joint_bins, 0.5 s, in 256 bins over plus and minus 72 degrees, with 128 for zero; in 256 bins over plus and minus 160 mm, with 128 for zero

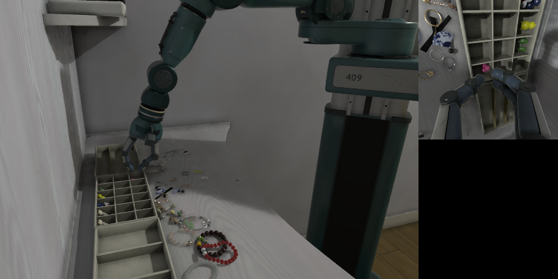R joints 71 -19 74 78 -3 10 -4, 374 -487 805, 18 -25 -95, 68 -67 31, 10, tips 0 -13 122, 10 12 123, -10 12 123. Torso joints 755. Camera 898 -28 1130, -84 -42 -35, -45 89 1

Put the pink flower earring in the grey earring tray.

128 128 125 130 128 129 128 24 128 128 128 128 128 128 128 128 128 128
